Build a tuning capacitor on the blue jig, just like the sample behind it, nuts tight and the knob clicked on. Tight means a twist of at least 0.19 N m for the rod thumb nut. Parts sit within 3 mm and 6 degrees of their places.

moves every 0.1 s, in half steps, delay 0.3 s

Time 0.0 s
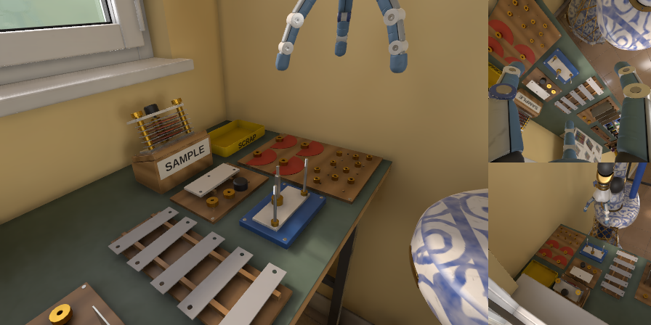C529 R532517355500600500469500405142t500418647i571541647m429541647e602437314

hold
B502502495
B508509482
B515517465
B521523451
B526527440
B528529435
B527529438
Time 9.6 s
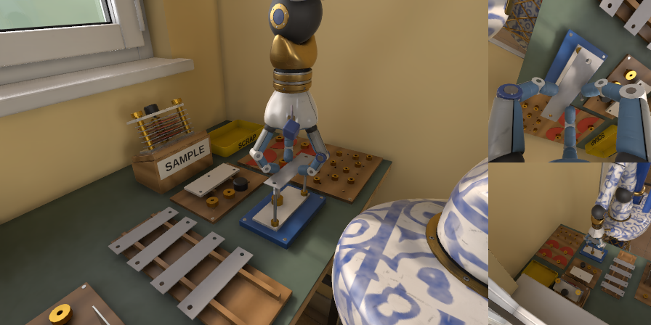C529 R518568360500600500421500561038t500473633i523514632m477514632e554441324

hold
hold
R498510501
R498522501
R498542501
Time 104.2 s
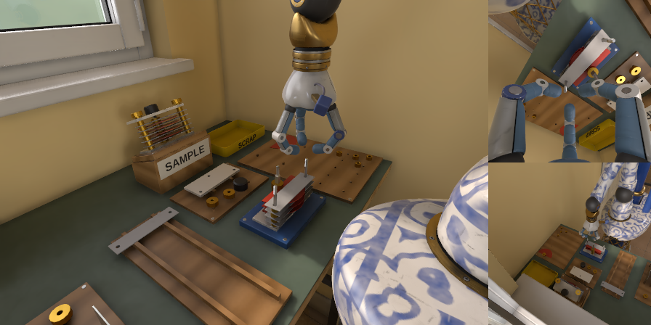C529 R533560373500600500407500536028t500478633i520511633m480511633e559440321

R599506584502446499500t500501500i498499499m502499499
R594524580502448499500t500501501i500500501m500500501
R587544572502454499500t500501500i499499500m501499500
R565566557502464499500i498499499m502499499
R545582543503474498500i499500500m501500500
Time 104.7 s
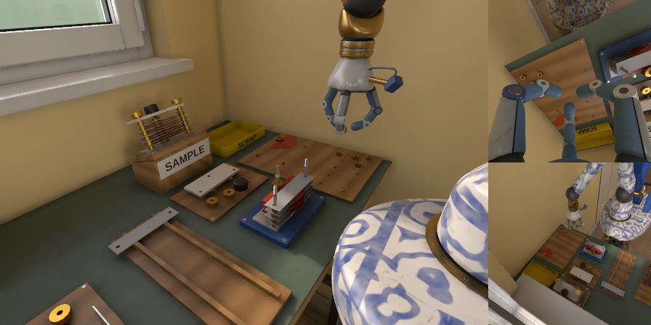C529 R557562393499600499400499492024t500479632i517510632m483510632e561443334

R524580526503486498500i501501501m499501501
R509568511502492499500
R504548502
R502530499
R499512498
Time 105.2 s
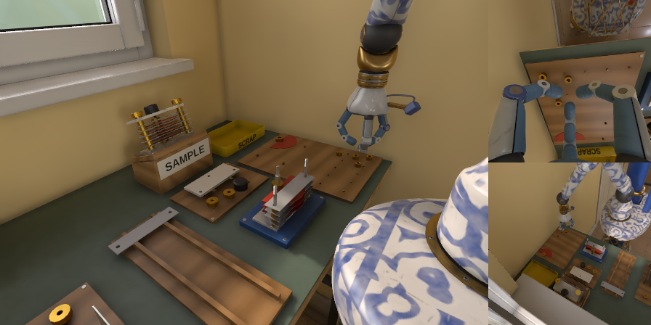C529 R567581403500600499405499470023t500480632i517510632m483510632e562453354

hold
R500500500
hold
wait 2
R500512500
R499524498
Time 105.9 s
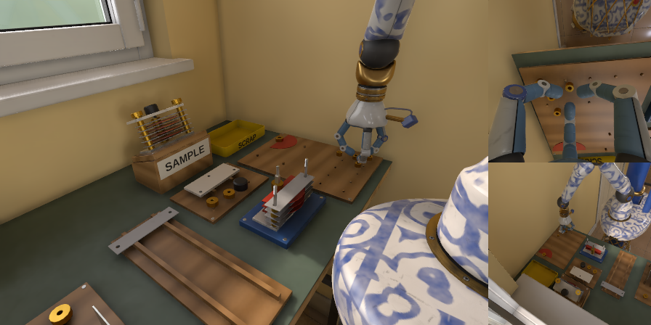C529 R568585403500600500405500470024t500480632i517510633m483510633e562455357

R500528500
R502524499t500502500i498498500m502498500
R502516499t500505500i496497500m504497500
R500508500
Rt500503501i496498500m504498500
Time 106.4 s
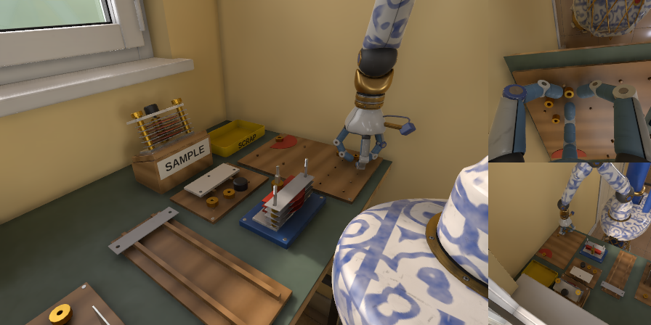C529 R568590403500600500405500470023t500480632i517510633m483510633e563458360

R499504498t500502502i496498500m504498500
Rt500502502i496498500m504498500
R499502498t500498501i499500499m501500499
R498490501t500500499i495498496m505497496
R500470500t500503497i492495493m509495493e493484479
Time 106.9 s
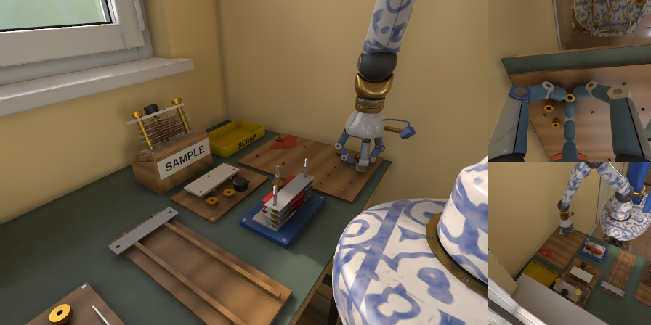C529 R568591403500600500405500470011t500486631i512507633m488507633e563458361

R499434498t500507496i490494492m511494492
R494406494500502500500i491495494m509495493
R484396479500506500500m509495494
R469400462500508500500
R446422441497512499500
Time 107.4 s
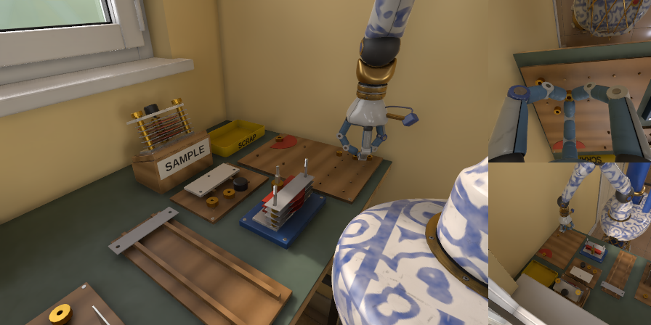C529 R567578402500600500404500470010t500486631i511506631m489506632e562451351

R426446427497516499500
R414474418497518499500
R413494412498520501500
R411500408498520501500
R410498406498520501500
